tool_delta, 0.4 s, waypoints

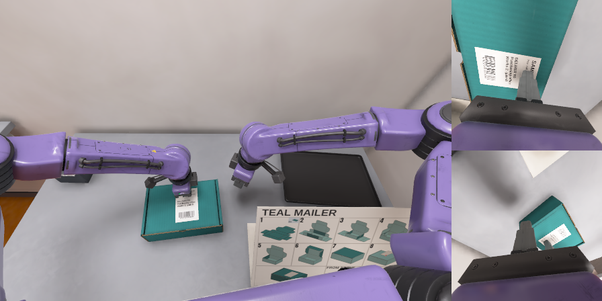R 42 565 298, -17 98 -2, -39 -9 -92, 0. L -135 644 303, 0 100 4, -12 -4 99, 0. Base. Head -9 53. Camera 739, 0 80 60, 100 0 0

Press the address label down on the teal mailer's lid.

R500499501500500500501 L500470491500500500501 B500500500
